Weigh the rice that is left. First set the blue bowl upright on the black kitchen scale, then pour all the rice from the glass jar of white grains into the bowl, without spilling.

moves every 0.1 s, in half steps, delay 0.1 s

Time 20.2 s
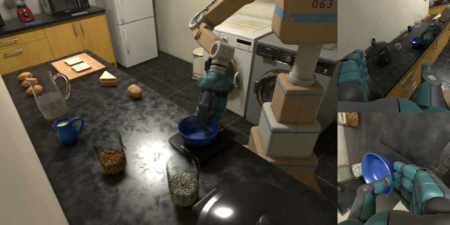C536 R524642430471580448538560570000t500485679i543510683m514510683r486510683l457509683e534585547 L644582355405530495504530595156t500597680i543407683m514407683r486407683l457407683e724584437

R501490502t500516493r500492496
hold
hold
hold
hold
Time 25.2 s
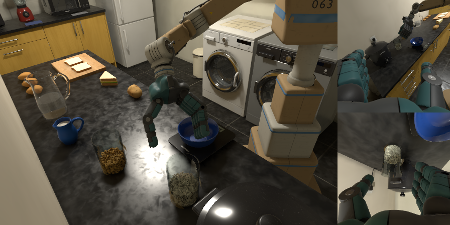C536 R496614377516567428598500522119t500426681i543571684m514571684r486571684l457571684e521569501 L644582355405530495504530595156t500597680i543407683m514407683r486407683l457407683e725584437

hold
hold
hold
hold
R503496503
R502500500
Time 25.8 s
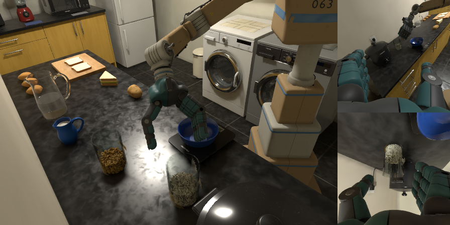C536 R496615376515566427598500520119t500426681i543571684m514571684r486571684l457571684e521570501 L644582355405530495504530595156t500597680i543407683m514407683r486407683l457407683e725584437

R503506495
R504516484
R506528475502500500500
R508538465
R510542457
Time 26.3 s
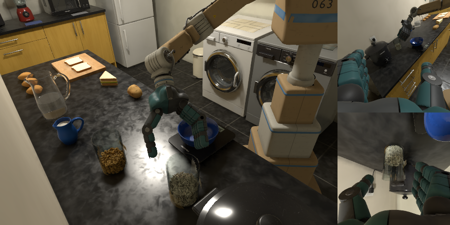C536 R497622370516567428598499521119t500426681i543571684m514571684r486571684l457571684e526573492 L644582355405530495504530595156t500597680i543407683m514407683r486407683l457407683e725584437

R511540455500502502500
R512536460
R511528470
R509520478
R508512485
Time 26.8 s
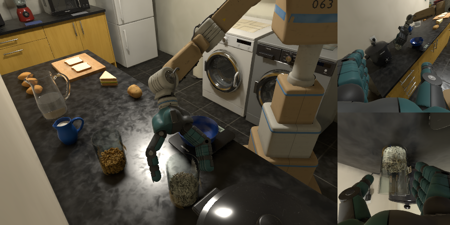C536 R499632360515567427598500521119t500426681i543571684m514571684r486571684l457571684e534574478 L644582355405530495504530595156t500597680i543407683m514407683r486407683l457407683e725584437

R506504493
R504500499
hold
hold
hold
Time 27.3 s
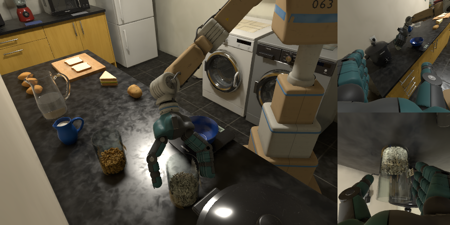C536 R499634358515567427598500520119t500426681i543571684m514571684r486571684l457571684e535573475 L644582355405530495504530595156t500597680i543407683m514407683r486407683l457407683e725584437

Rt500504500i500495500m500495500r500495500l500495500
Rt500510500i500490500m500490500r500490500l500490500
Rt500510500i500489500m500489500r500489500l500489500
Rt500511500i500489500m500489500r500489500l500489500
Rt500510500i500489500m500489500r500489500l500489500
Rt500511500i500488500m500488500r500488500l500488500
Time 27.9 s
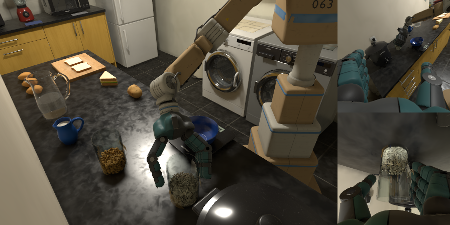C536 R499634358515567428598500520096t500436681i543559684m514559684r486559684l457559684e535573475 L644582355405530495504530595156t500597680i543407683m514407683r486407683l457407683e725584437

Rt500511500i500489500m500503500r500489500l500489500
Rt500499500i500495500r500495500l500495500
Ri500495500r500495500l500495500
hold
Rt500499500
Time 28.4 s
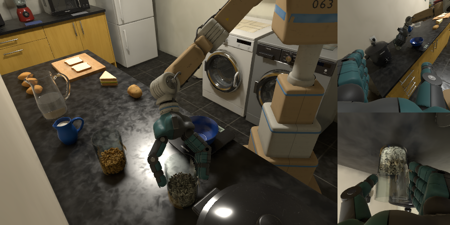C536 R499634358515567428598500520089t500439681i543553684m514553684r486553684l457553684e535573475 L644582355405530495504530595156t500597680i543407683m514407683r486407683l457407683e725584437

hold
hold
Rt500499500
hold
hold
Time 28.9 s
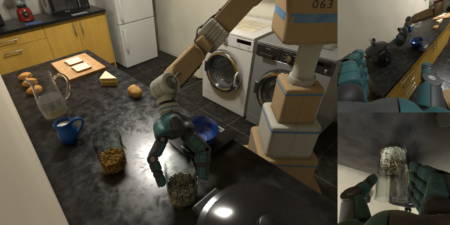C536 R499634358515567427598500520089t500438681i543553684m514553684r486553684l457553684e535573475 L644582355405530495504530595156t500597680i543407683m514407683r486407683l457407683e725584437

Rr500500499l500500499
Rt500508499i500496499m500496499r500496499l500496499
Rt500520499i500492499m500492499r500492499l500492499
Rt500530497i500487499m500487499r500487499l500487499
Rt500528497
Rt500530496i500486499m500485499r500485499l500486499
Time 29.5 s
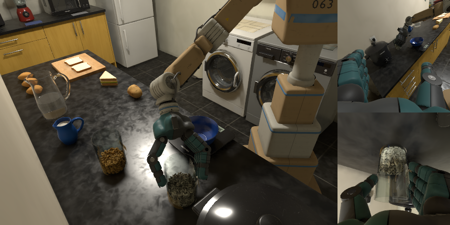C536 R499634358515567427598500520085t500441680i543551683m514551683r486551683l457551683e535573475 L644582355405530495504530595156t500597680i543407683m514407683r486407683l457407683e725584437

R506486508
R508480510
R516468512499502498500
R529460515500504492500
R552460525499506485500
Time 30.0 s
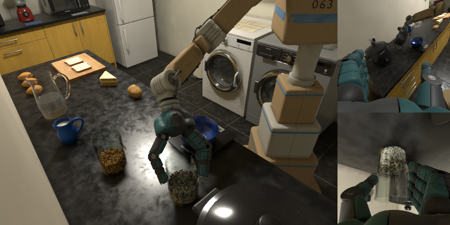C536 R502630360516567428598497518084t500441680i543551684m514551684r486551684l457551684e533575480 L644582355405530495504530595156t500597680i543407683m514407683r486407683l457407683e725584437

R573464530499508479500
R584472534498510473500
R588474535499512469500
R584478543500512467500
R577478549500512467500
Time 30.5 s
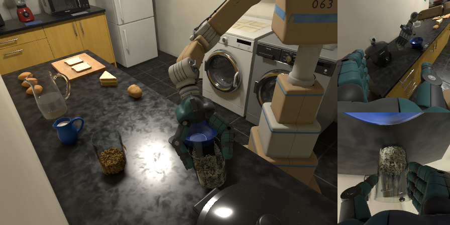C536 R523624368523563425596473507084t500441680i543551684m514551684r486551684l457551684e531583499 L644582355405530495504530595156t500597680i543407683m514407683r486407683l457407683e725584437

R564480558500512467500
R558480567500512467500
R548480575499512469500
R541480580500512467500
R529480587500512467500
